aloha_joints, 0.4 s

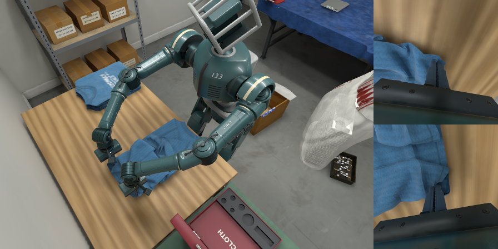R joints 79 12 -95 46 -92 75 -55, 607 -117 839, 2 4 -100, 100 -1 2, 2. L joints 79 7 -98 41 -89 74 -55, 607 85 837, 2 -4 -100, 100 0 2, 2. Torso joints 403. Base. Camera 698 539 1871, -40 -46 -80, -76 65 0
[1.384, 0.114, -1.712, 0.719, -1.553, 1.287, -0.958, 0.02, 1.371, 0.213, -1.658, 0.803, -1.603, 1.300, -0.963, 0.02, 0.403, 0.000, 0.000, 0.000]

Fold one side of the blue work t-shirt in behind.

[1.429, 0.167, -1.713, 0.835, -1.574, 1.281, -0.889, 0.00, 1.411, 0.256, -1.656, 0.894, -1.616, 1.304, -0.913, 0.00, 0.403, 0.000, 0.000, 0.000]
